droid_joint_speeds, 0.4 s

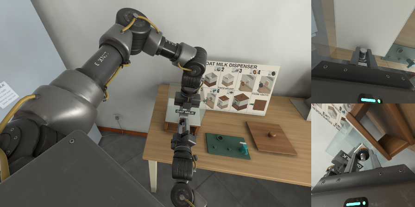R joints 24 -6 -83 88 54 -23 -50, 500 180 133, 88 47 0, -26 48 -84, 35. L joints 104 23 -121 92 -64 17 7, 547 205 138, -7 -3 -100, 47 -88 -1, 21. Torso joints 796. Base. Camera 115 50 654, 56 43 -71, 61 -79 0

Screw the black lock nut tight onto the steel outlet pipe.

[0.00, 0.01, 0.00, 0.01, 0.00, 0.00, 0.00, 0.59, 0.00, 0.00, 0.00, 0.00, 0.00, 0.00, 0.00, 1.00, 0.000, 0.000, 0.000, 0.000]
